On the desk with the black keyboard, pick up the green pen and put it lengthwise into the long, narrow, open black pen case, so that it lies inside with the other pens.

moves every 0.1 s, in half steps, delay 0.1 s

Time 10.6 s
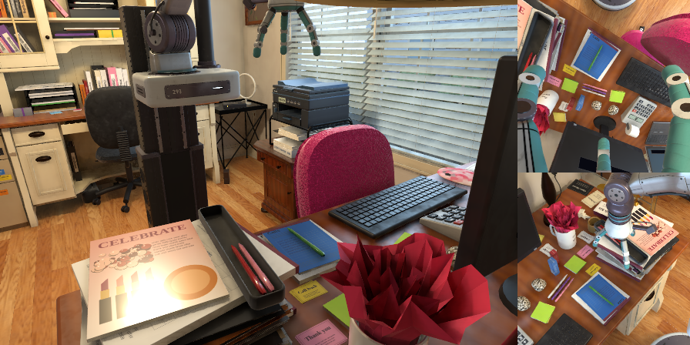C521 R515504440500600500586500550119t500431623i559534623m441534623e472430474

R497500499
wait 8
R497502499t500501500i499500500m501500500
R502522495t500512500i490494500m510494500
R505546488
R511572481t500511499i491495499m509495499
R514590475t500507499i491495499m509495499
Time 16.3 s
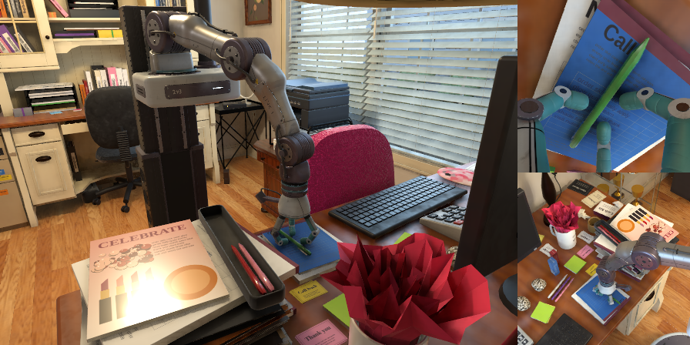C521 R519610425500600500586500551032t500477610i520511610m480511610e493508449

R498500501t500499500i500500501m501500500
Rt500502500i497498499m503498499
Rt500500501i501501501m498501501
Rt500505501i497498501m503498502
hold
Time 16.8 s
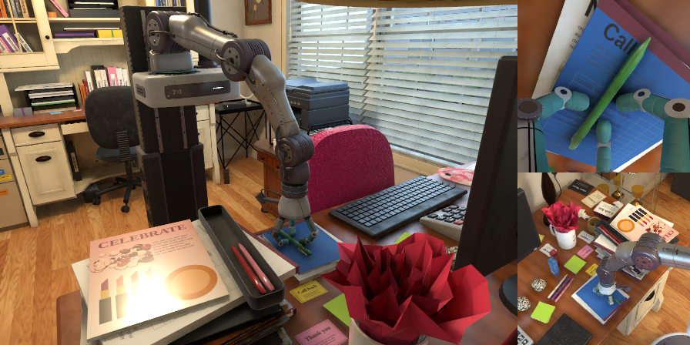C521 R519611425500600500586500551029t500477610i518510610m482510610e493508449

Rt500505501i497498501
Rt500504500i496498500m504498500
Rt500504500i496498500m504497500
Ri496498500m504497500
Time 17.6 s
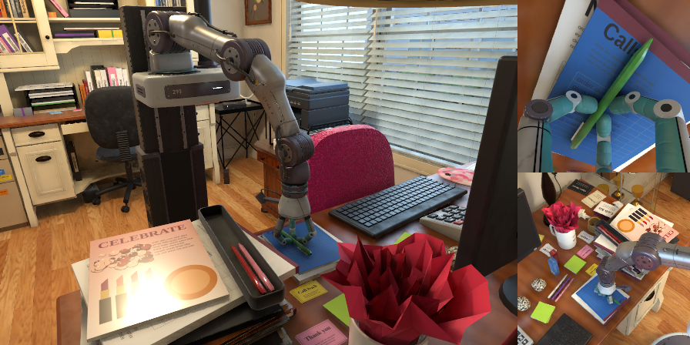C521 R519610425500600500586500551012t500486611i511506611m489506611e493508449

Rt500498500i495497500m505497500
hold
Ri495497500m505497500
Ri497498499m503498499
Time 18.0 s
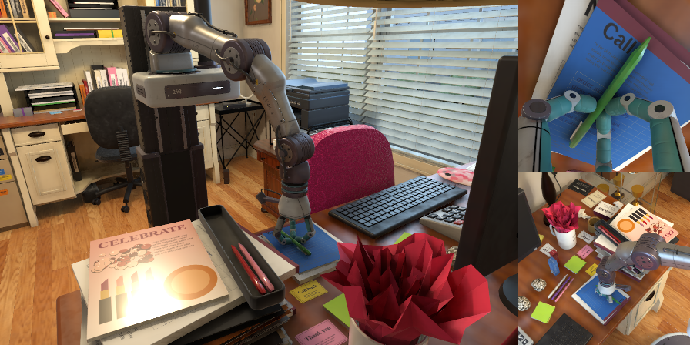C521 R519610425500600500586500551008t500484611i507504612m493504612e493508449

R497500499t500504498i497498497m503498497
R498494501t500505497i496498495m504498495
R498484501i496498496
R498472501t500505498i495497497m505497497
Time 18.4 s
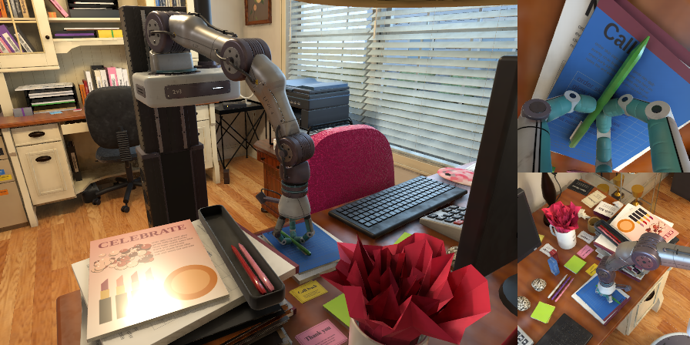C521 R519610425500600500586500551006t500485611i506503611m494503611e493508449

R496462500m505497497
R496450500
R498446501
R498464501
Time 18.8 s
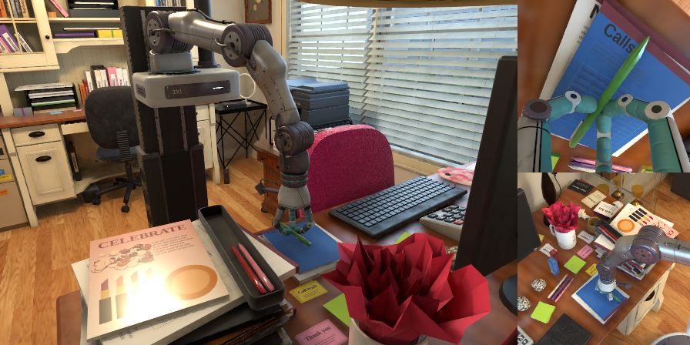C521 R519603425500600500586500551005t500485612i505503611m494503611e494499448

R498486501
hold
hold
R498470501
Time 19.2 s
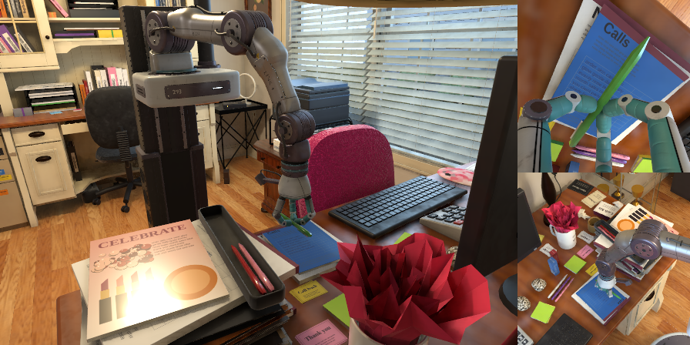C521 R519598425500600500586500551005t500485612i505503611m494503611e494495448

R497436499
R495410498500504500500
R488400499500508500500
R477400489501508502500
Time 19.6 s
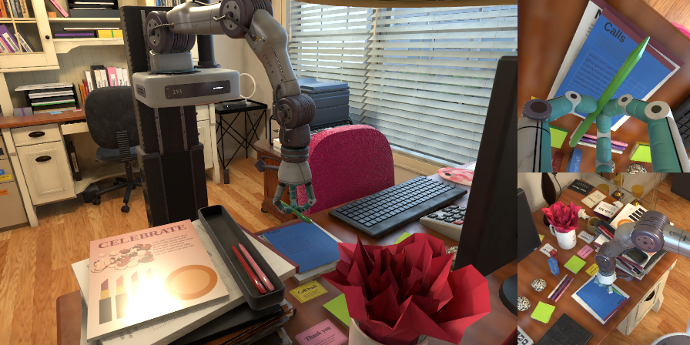C521 R519587424500600500587500550005t500485612i505503611m494503611e494484448

R463408476501508502500
R442428460501510502500
R423452449500510500500
R411474444500510500500
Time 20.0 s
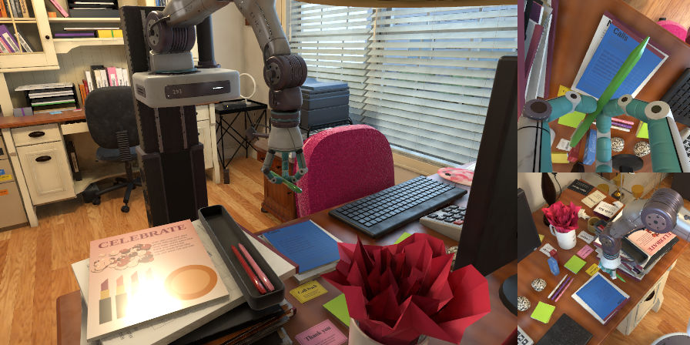C521 R512569420500600500590500544005t500485612i505503611m494503611e487467447

R408488441500510500500
R410498440501512502500
R412504441500510500500
R420508448500510500500
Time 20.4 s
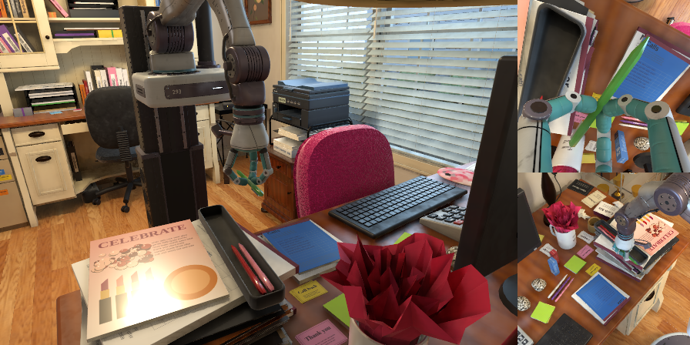C521 R494566407500600500593500537005t500485612i505503611m494503611e475465439

R435512459500508500500
R461520475
R482526491500502500500
R495518498
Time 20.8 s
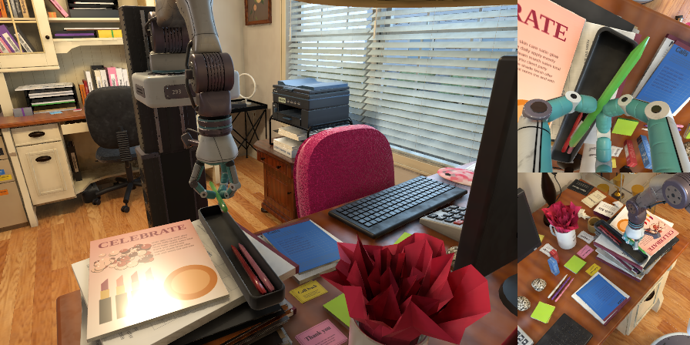C521 R481569398500600500595500532005t500485612i505503611m494503611e467469434

hold
hold
hold
R503512487
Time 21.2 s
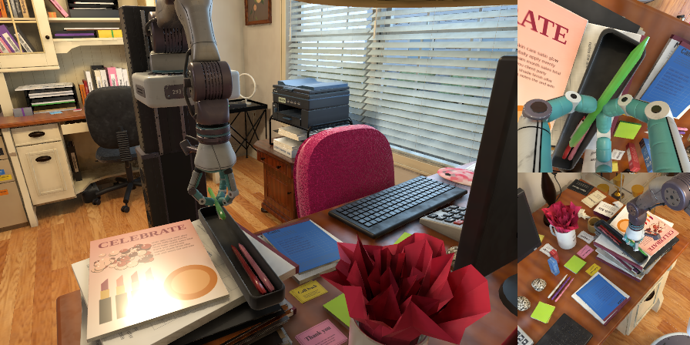C521 R480571398500600500595500532005t500485612i505503611m494503611e466471433

R506524477500502500500
R507530479
R504530485497502499500
R501526493497502499500
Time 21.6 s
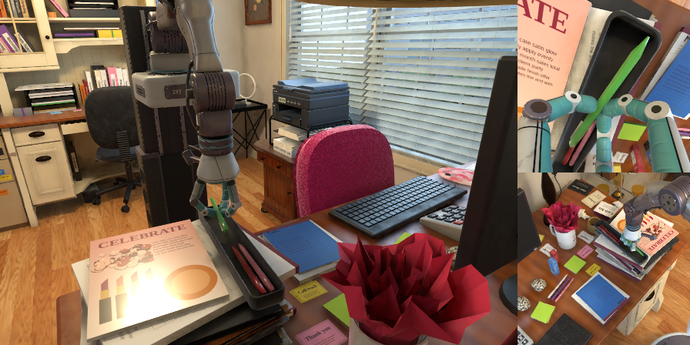C521 R482576394500600501595500531005t500485612i505503611m494503611e467477431

R497522499
R498514501
R498510501
hold
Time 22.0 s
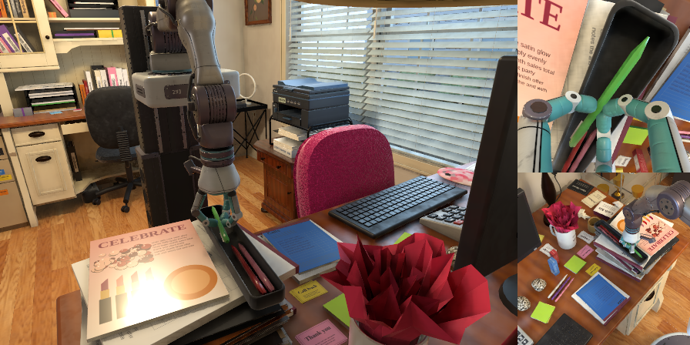C521 R482580393500600500595500530005t500485612i505503611m494503611e467481431

R498502501
hold
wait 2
Rt500503498i499499498m502499498
Rt500500499i505503499m496503499
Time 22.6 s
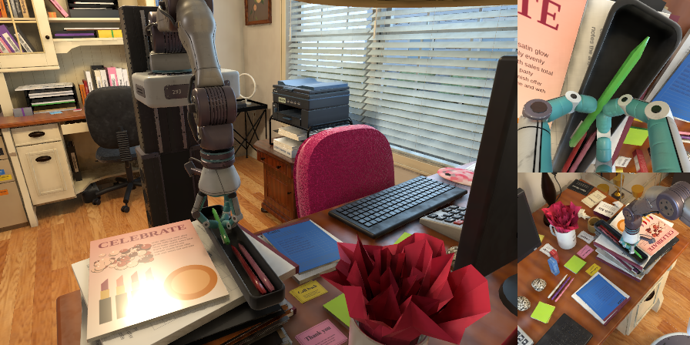C521 R482581393500600500595500530005t500485612i505503611m494503611e467482431

Rt500498500i509505500m491505500
Rt500498500i509505501m491505501
Rt500497500i507504501m493504501
Ri503502500m497502500
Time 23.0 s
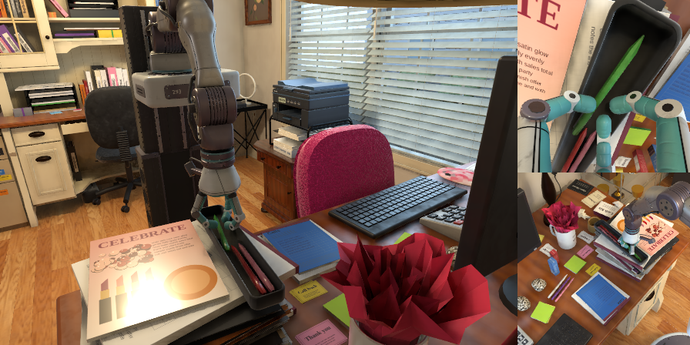C521 R482581393500600500595500530018t500484611i513508611m487508611e467482431

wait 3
R498498501
R498488501
R498476501
R496456502
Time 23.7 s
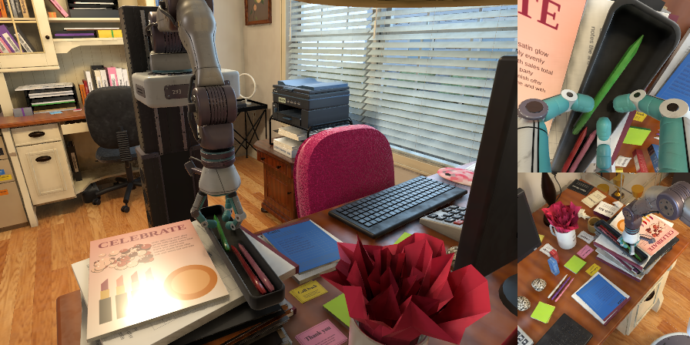C521 R482580393500600500595500530022t500482611i515509611m485509611e467482431

R496438504t500501500
R495418516
R490410530
R486422543
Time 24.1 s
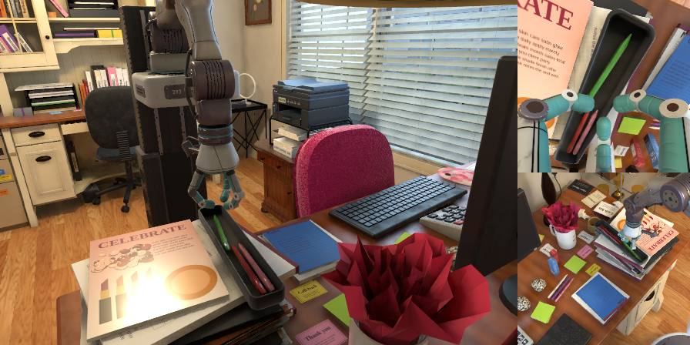C521 R482568395500600499595500530021t500483611i515509611m485509611e467470433

R482442549
R483460542
R488474530
R493486517
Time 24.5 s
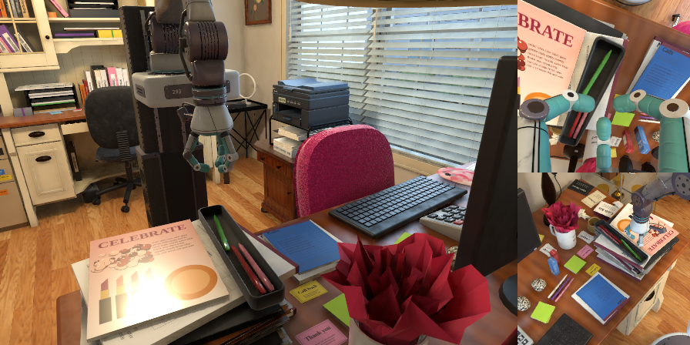C521 R479555403500600499595500530021t500483611i515509611m485509611e464455439

hold
hold
hold
hold
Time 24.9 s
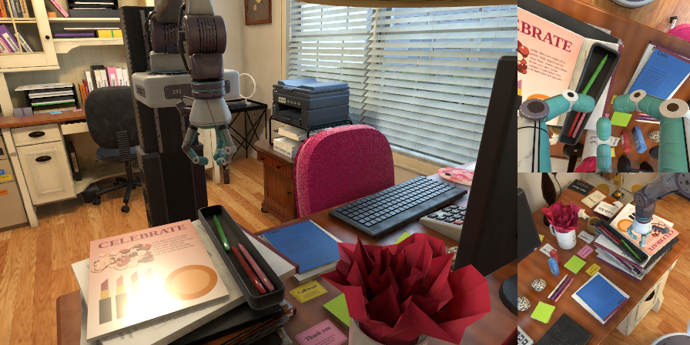C521 R478553405500600500595500530021t500483611i515509611m485509611e464453441

hold
hold
hold
hold
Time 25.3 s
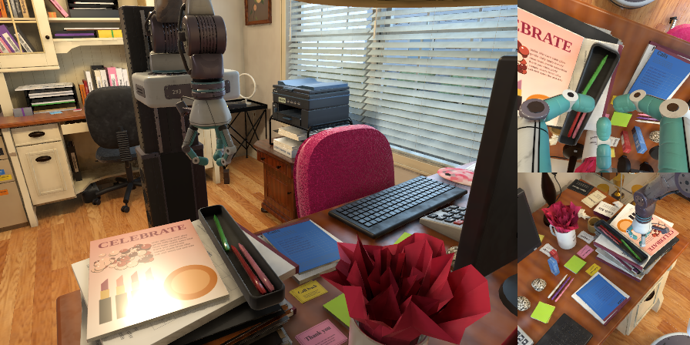C521 R478553405500600500595500530021t500483611i515509611m485509611e464453441

hold
hold
hold
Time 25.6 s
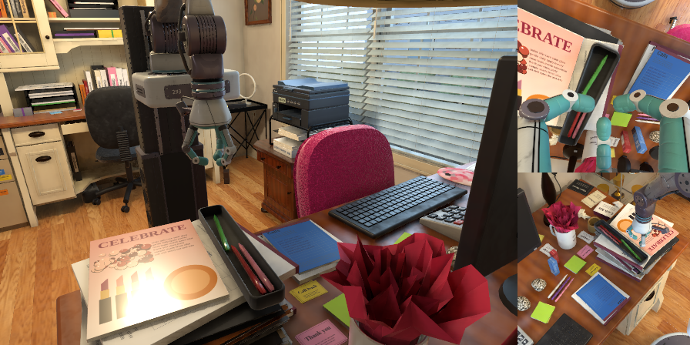C521 R478553405500600500595500530021t500483611i515509611m485509611e464453441

hold
hold
hold
hold
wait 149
done
